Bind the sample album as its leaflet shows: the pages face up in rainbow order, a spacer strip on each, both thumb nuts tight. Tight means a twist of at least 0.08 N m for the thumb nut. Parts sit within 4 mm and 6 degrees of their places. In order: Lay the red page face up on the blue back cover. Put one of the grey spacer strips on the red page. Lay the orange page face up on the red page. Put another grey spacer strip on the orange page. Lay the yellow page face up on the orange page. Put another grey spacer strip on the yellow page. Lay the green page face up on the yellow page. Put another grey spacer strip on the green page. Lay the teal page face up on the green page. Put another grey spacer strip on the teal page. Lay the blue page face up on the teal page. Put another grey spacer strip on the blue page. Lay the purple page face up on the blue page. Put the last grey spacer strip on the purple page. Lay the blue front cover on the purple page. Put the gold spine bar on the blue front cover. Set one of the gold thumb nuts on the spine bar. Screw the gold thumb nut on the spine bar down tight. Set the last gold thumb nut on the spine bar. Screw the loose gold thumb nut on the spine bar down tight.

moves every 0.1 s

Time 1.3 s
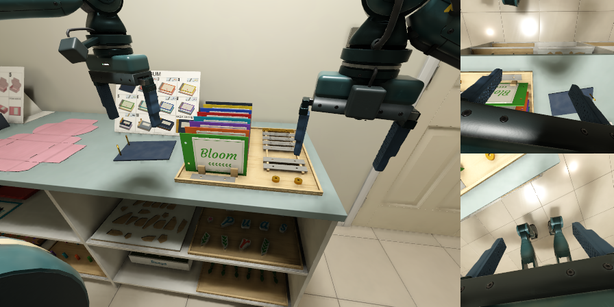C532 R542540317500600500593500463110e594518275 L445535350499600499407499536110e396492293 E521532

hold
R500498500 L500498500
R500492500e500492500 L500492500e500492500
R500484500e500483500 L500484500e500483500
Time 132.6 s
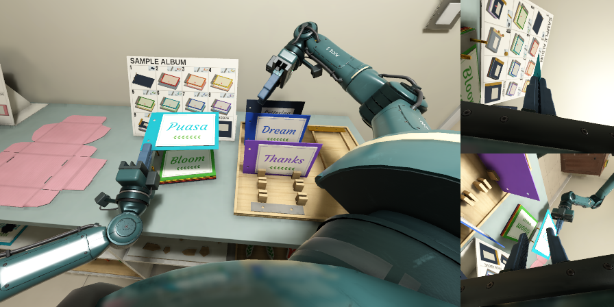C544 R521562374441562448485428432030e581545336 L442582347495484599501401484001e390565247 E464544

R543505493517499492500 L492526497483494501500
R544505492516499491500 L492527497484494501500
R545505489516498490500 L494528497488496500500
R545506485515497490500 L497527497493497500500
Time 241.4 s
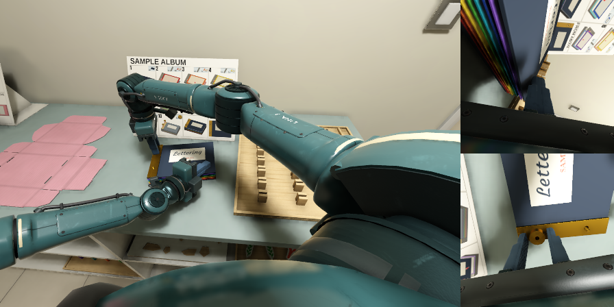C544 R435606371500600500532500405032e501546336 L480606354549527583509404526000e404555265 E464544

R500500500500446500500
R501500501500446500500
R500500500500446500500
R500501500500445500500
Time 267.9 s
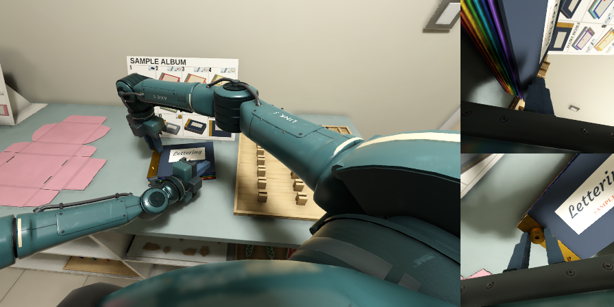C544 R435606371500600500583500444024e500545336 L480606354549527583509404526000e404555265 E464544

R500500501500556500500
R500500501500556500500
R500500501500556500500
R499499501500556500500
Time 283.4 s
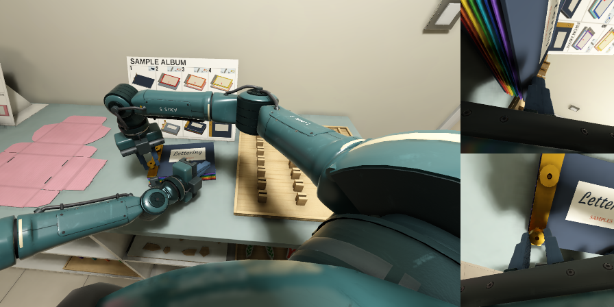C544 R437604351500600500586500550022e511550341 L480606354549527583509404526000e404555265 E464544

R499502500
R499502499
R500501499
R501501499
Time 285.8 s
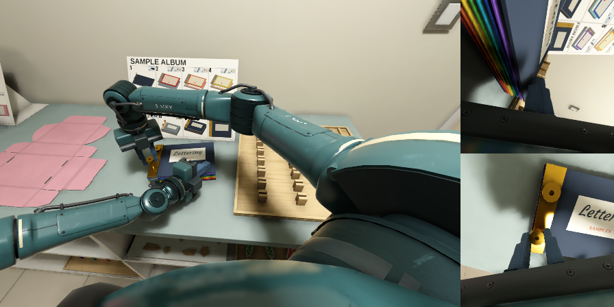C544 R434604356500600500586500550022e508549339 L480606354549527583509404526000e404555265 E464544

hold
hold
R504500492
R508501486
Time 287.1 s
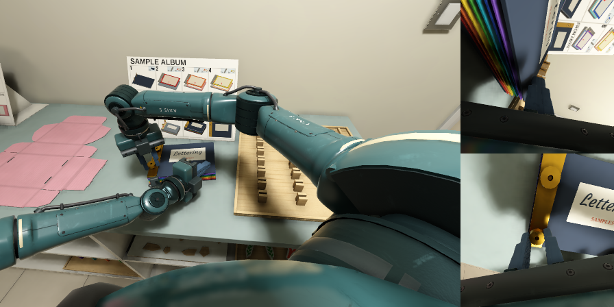C544 R436605352500600500586500551022e511550341 L480606354549527583509404526000e404555265 E464544

R500501502
R499501502
R498501501
R499502500
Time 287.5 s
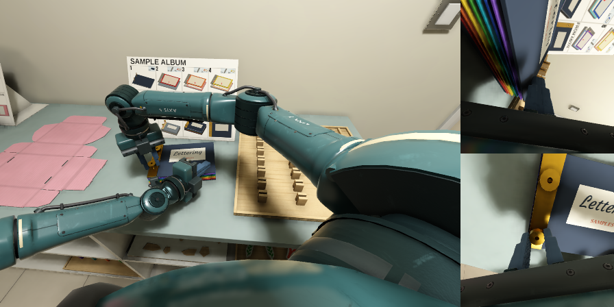C544 R436605352501600500586500550022e510550340 L480606354549527583509404526000e404555265 E464544

R500502499
R500503500
R500504500
hold
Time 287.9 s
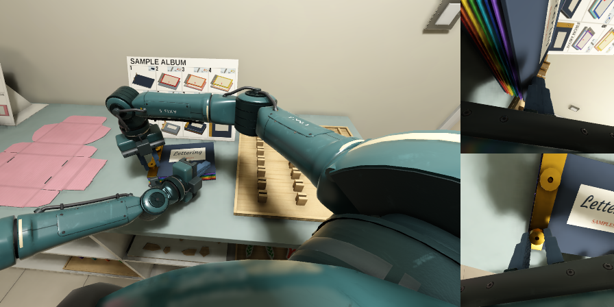C544 R436606352501600500586500550022e511551340 L480606354549527583509404526000e404555265 E464544

hold
R499500501
R499500501500504500500
R499500501500522500500
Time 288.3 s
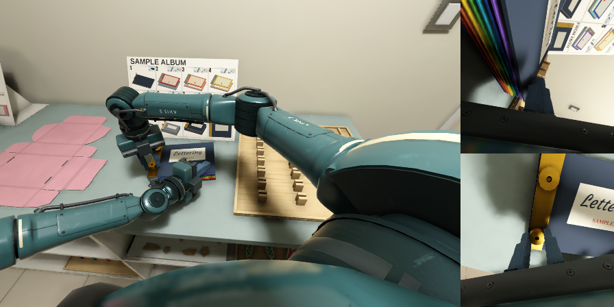C544 R436606352501600500589500546022e510551340 L480606354549527583509404526000e404555265 E464544

R499500501500542500500
R499500501500552500500
R499500501500554500500
R499500501500554500500
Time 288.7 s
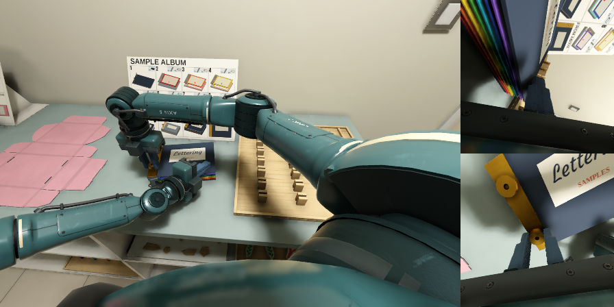C544 R437606352500600499597500475022e510552340 L480606354549527583509404526000e404555265 E464544

R499500501500554500500
R500500501500555500500
R500500501500555500500
R500500501500554500500
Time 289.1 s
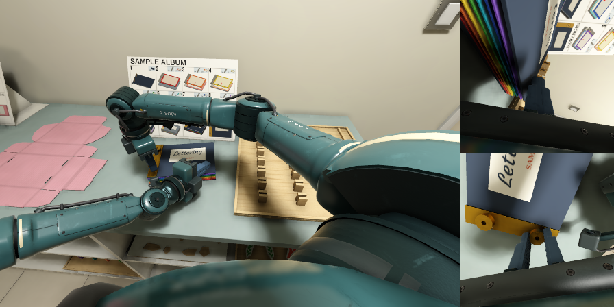C544 R437606352500600499550500414022e510554340 L480606354549527583509404526000e404555265 E464544

R500500501500554500500
R500500501500554500500
R501500500500554500500e499508498
R501499500500553500500
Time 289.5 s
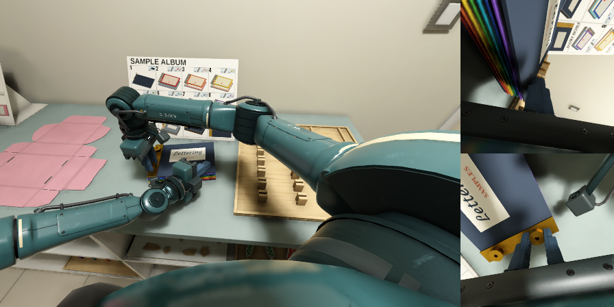C544 R437606351499600500475500403022e510556339 L480606354549527583509404526000e404555265 E464544

R501499500500553500500
R500499500500554500500
R500500500500554500500
R500500499500554500500
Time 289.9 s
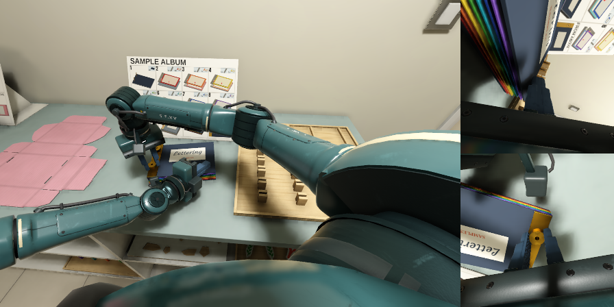C544 R436606351499600501414500449022e510558338 L480606354549527583509404526000e404555265 E464544

R500500499500554500500
R500500499500553500500
R500500499500553500500e498510495
R500500499500554500500
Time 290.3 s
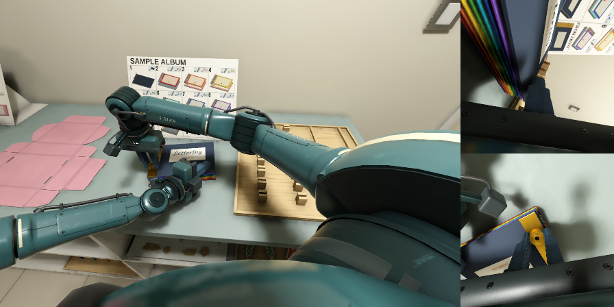C544 R436606351500600501403500524022e509561337 L480606354549527583509404526000e404555265 E464544

R500500499500554500500
R500500499500554500500
R499500499500554501500
R499500499500554501500
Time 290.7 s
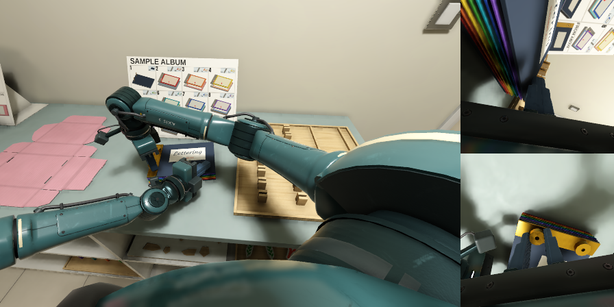C544 R436606351500600501440500580022e508564335 L480606354549527583509404526000e404555265 E464544

R499500500500550500500
R499500500500532500500
hold
hold
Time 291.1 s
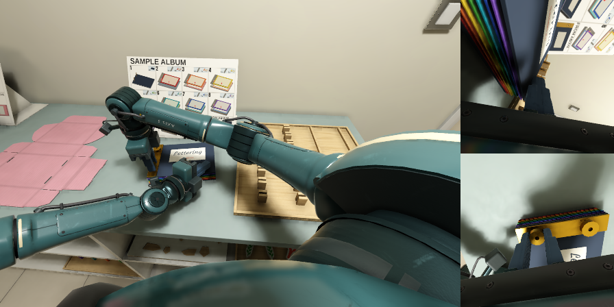C544 R436606352501600500484500599022e507566334 L480606354549527583509404526000e404555265 E464544

R499500500500500501500
hold
hold
hold
R499500500500500500514
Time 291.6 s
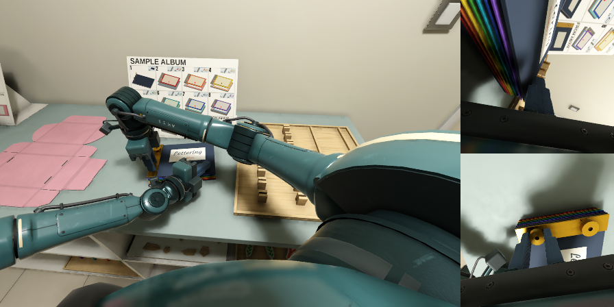C544 R436606352501600500484500599022e508566334 L480606354549527583509404526000e404555265 E464544

R499500500500500500510
hold
hold
R501500501500496500500
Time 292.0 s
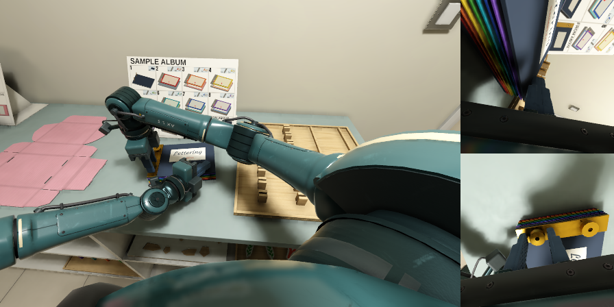C544 R435606352501600500484500599032e507566334 L480606354549527583509404526000e404555265 E464544

R500500501500478500500
R500500501500458500500
R500500500500448500500
R500500500500446500500
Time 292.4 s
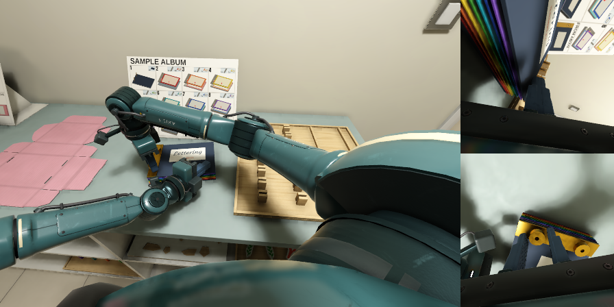C544 R435606351500600501431500573032e508564335 L480606354549527583509404526000e404555265 E464544

R500500500500446500500
R500500501500446500500
R499500501500446500500e501495502
R500500500500446500500
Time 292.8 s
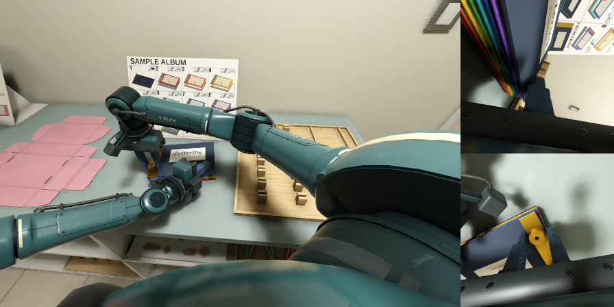C544 R436606351500600501400500503032e509561337 L480606354549527583509404526000e404555265 E464544

R500500500499446500500
R500500500500446500500
R499501500500446500500
R499501500500446500500
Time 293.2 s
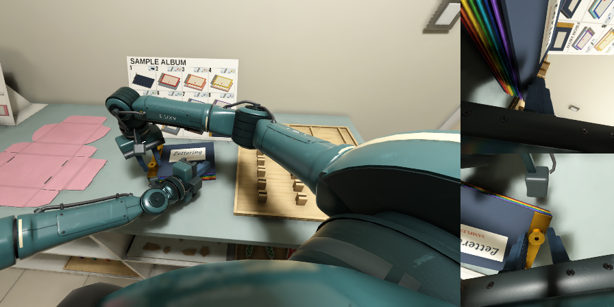C544 R436606351500600500427500431032e510558338 L480606354549527583509404526000e404555265 E464544

R500500500500446500500
R501500500500446500500
R500500500500446500500
R500500500500446500500
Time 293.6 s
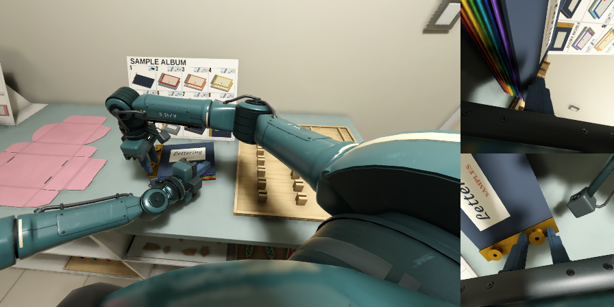C544 R437606351500600500497500400032e510555339 L480606354549527583509404526000e404555265 E464544

R500500500500446500500
R500500501500446500500e500498501
R500499501499446500500
R500500500499446500500
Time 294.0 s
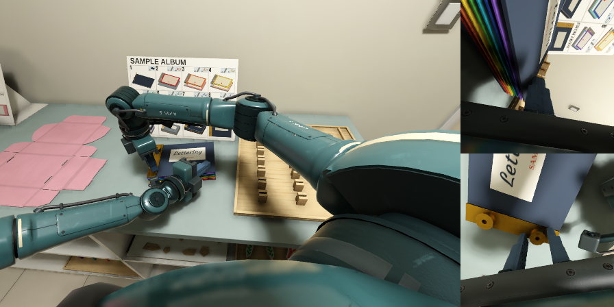C544 R437606352500600499569500427032e510554340 L480606354549527583509404526000e404555265 E464544

R500500500500446500500
R500501500500446500500
R500500500500446500500
R500500500500446500500
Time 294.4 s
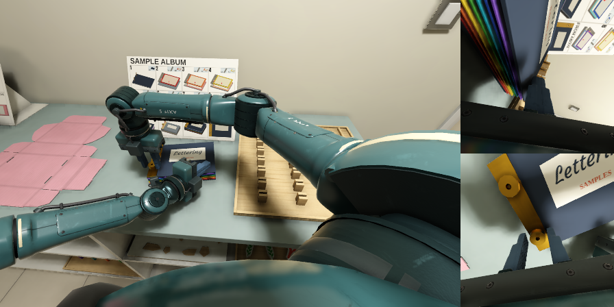C544 R436606352500600499600500497032e510551340 L480606354549527583509404526000e404555265 E464544

R500500500500446500500
R500500501500446500500
R500500501500446500500
R500501500500449500500
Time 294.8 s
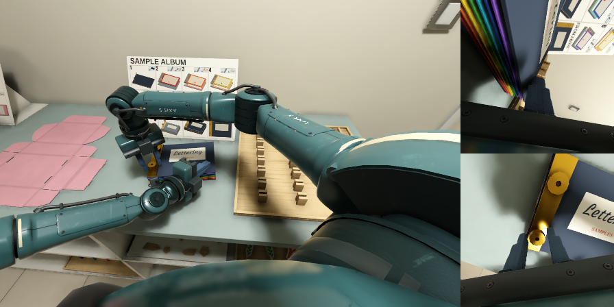C544 R436606353500600500573500568032e510549341 L480606354549527583509404526000e404555265 E464544

R500501500500468500500
R500500500500488500500
hold
hold
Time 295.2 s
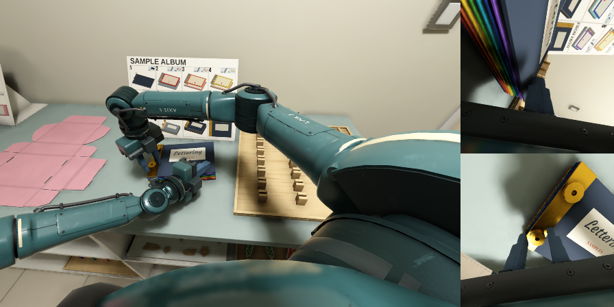C544 R436606352500600500559500581032e511549341 L480606354549527583509404526000e404555265 E464544

R500500500500500500482
hold
hold
hold
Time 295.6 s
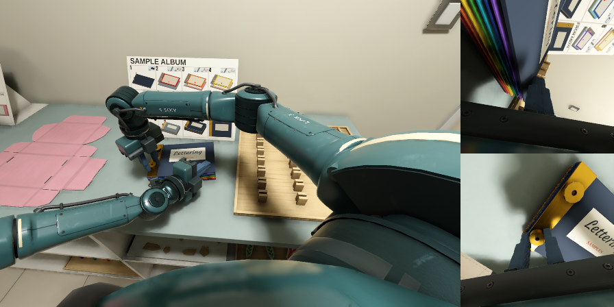C544 R436606352500600500558500581022e511549341 L480606354549527583509404526000e404555265 E464544

R500501500500504500500
R500501500500522500500
R500501500500541500500
R500501500500552500500
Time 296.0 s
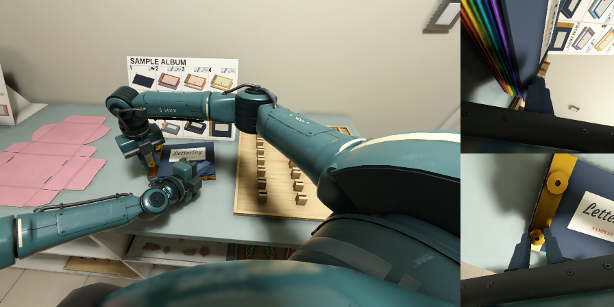C544 R436606353500600500585500552022e511549341 L480606354549527583509404526000e404555265 E464544

R500500500500554500500e499508498
R500500500500554500500
R500500500500554500500
R500500500500554500500
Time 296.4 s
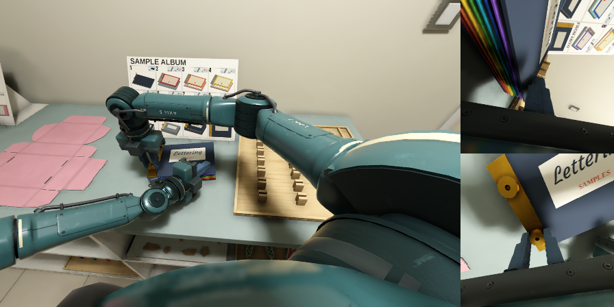C544 R437606352500600500597500476022e510552340 L480606354549527583509404526000e404555265 E464544

R499500500500554500500
R499500500500554500500
R499500500500554500500
R499500500500554500500
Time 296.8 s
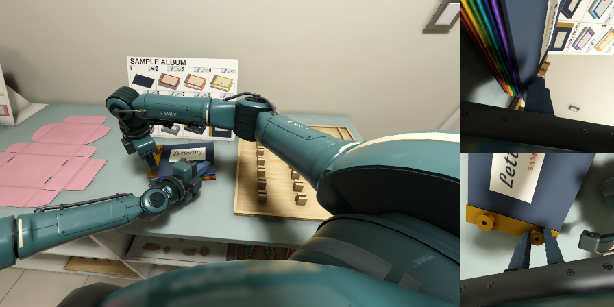C544 R437606352500600500552500415022e510554340 L480606354549527583509404526000e404555265 E464544

R499500501500554500500
R499500501500554501500
R499500501500554501500
R499500501500554500500
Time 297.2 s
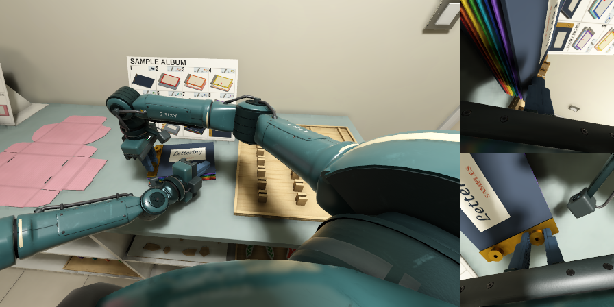C544 R437606351500600500477500403022e510555339 L480606354549527583509404526000e404555265 E464544

R499500501500554500500
R499500501500554500500e499508497
R499500501500554500500
R499500501501555500500
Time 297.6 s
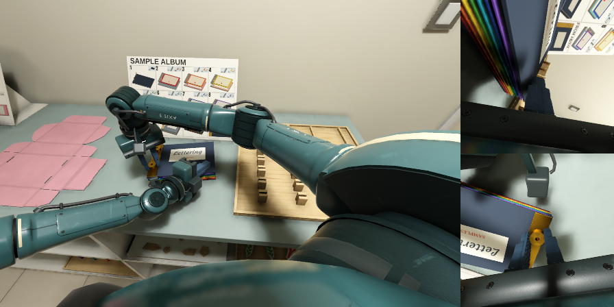C544 R436606351500600500415500447022e510558338 L480606354549527583509404526000e404555265 E464544

R499500501501555500500
R499500501500554500500
R500500501500554500500
R500500501500554500500
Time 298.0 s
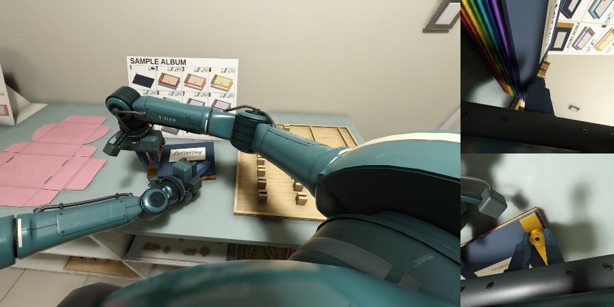C544 R436606351500600500403500523022e509560337 L480606354549527583509404526000e404555265 E464544

R500500501500554500500
R500499500500554500500e497510494
R500499500500554500500
R500499500500554500500
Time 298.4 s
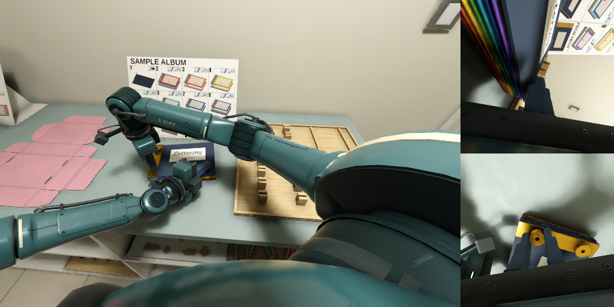C544 R435606351500600500447500585022e508564335 L480606354549527583509404526000e404555265 E464544

R500499500500551500500
R500499500500533500500
hold
hold
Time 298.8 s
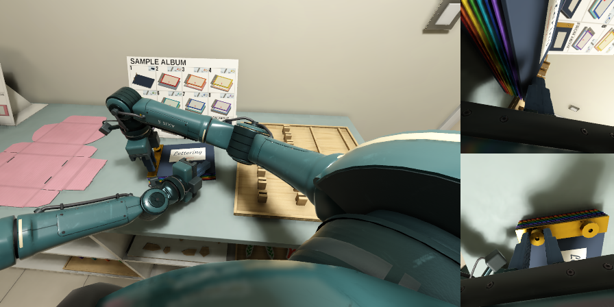C544 R435606352500600500484500599022e508566334 L480606354549527583509404526000e404555265 E464544

hold
hold
hold
R500498499
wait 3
R500498500500500500515
R500498500500500500510
hold
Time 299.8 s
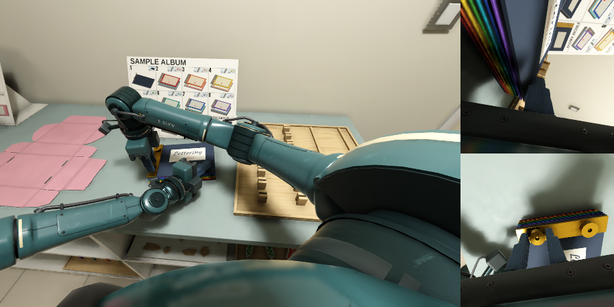C544 R435606352500600500483499599032e507566334 L480606354549527583509404526000e404556265 E464544

hold
R500501500500489499500
R500501500500468499500
R500500500500452500500
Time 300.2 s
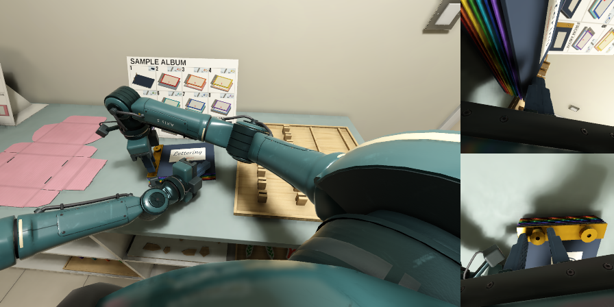C544 R435606351501600501464500593032e507565334 L480606354549527583509404526000e404556265 E464544

R501500500500446500500
R501500501500446500500
R500501501500446500500
R500500501500446500500
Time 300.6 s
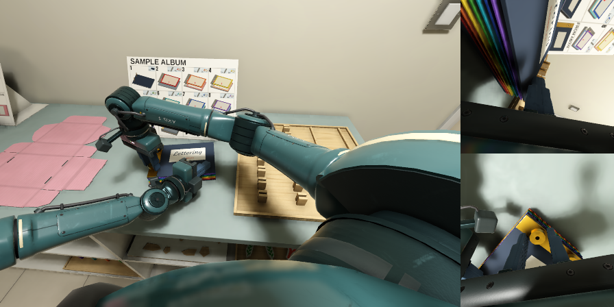C544 R435606351500600501409500541032e509561336 L480606354549527583509404526000e404556265 E464544

R500500500500446500500
R500500500500446500500
R500500501500446500500
R500500500499446500500e501496502
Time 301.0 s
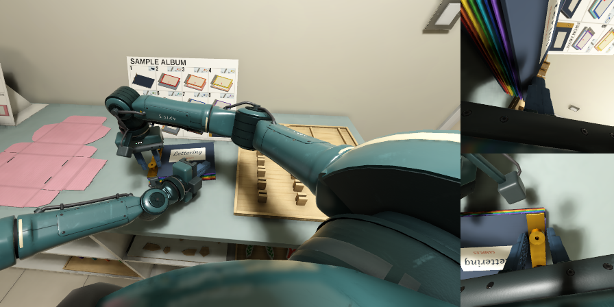C544 R436606350500600501407500464032e510558338 L480606354549527583509404526000e404556265 E464544

R500500500499446500500
R500500500500446500500
R500500501500446500500
R500501500500446500500
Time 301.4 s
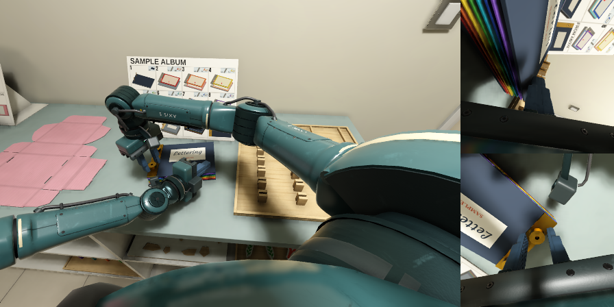C544 R437605351500600500459500409032e510556339 L480606354549527583509404526000e404555265 E464544

R500500500500446500500
R500500500500446500500
R500500501500446500500
R500500501500446500500
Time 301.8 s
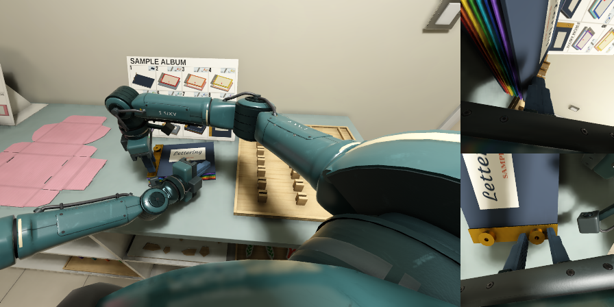C544 R437605351500600500536500407032e510553340 L480606354549527583509404526000e404555265 E464544

R500500500500446500500
R500500500499446500500
R500500500499446500500
R500500501500446500500
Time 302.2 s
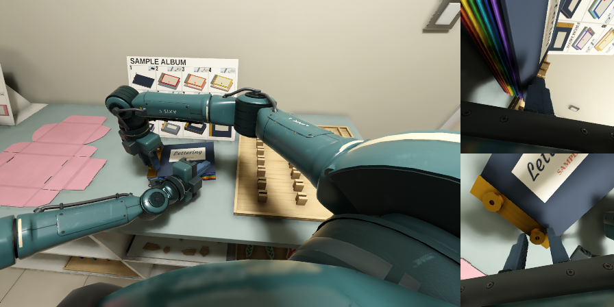C544 R437605352500600499587500450032e510551340 L480606354549527583509404526000e404555265 E464544

R500500500500446500500e500500500
R500501500500446500500
R500501499500446500500
R500500500500446500500
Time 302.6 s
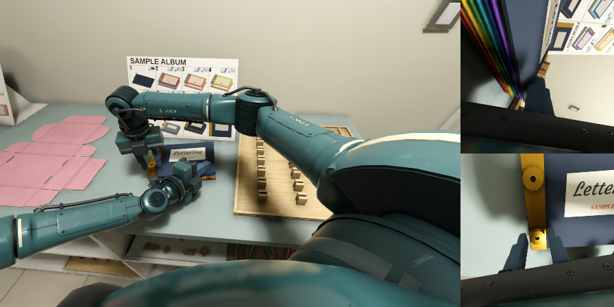C544 R436606352500600500597500526032e511550340 L480606354549527583509404526000e404555265 E464544

R500500500500445500500
R500500501500457500500
R500500501500479500500
hold
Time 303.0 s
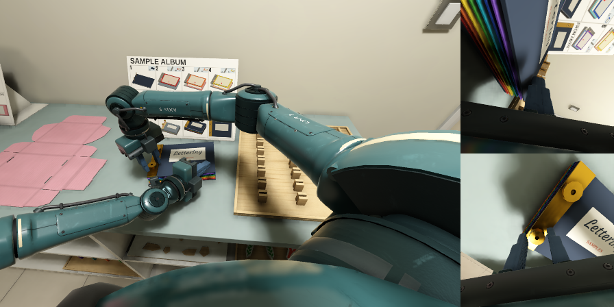C544 R436605352500600500559500581032e511549341 L480606354549527583509404526000e404555265 E464544

hold
R500501499500500500500
hold
R500500500500500500482
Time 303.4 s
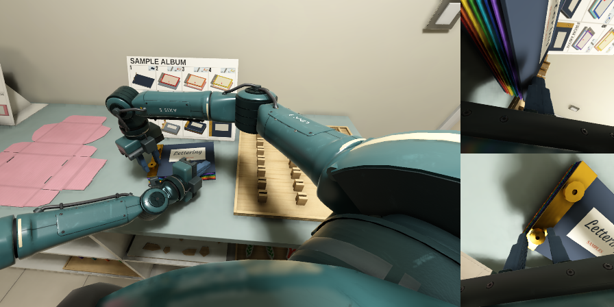C544 R436606352500600500558500581032e511549341 L480606354549527583509404526000e404555265 E464544

hold
hold
hold
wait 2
R500500500500512500500
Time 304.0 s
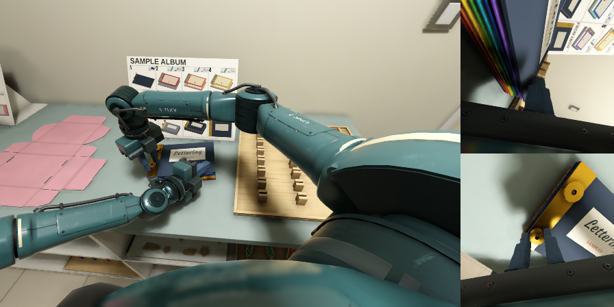C544 R436605352500600500558500581022e511549341 L480606354549527583509404526000e404555265 E464544

R500500500500532500500
R500500500500548500500
R500500500500553500500
R500500500500554500500
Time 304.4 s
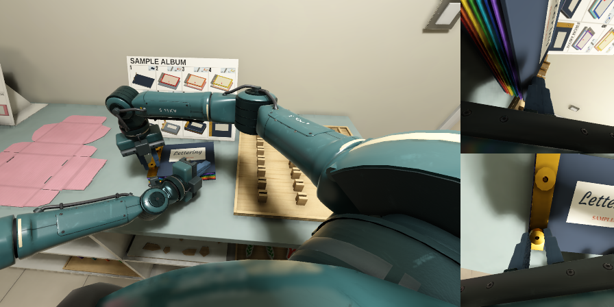C544 R436605352500600500594500535022e511550341 L480606354549527583509404526000e404555265 E464544

R500500500500554500500
R500500500500554500500
R500499500500554500500
R500499500500554500500e500507498
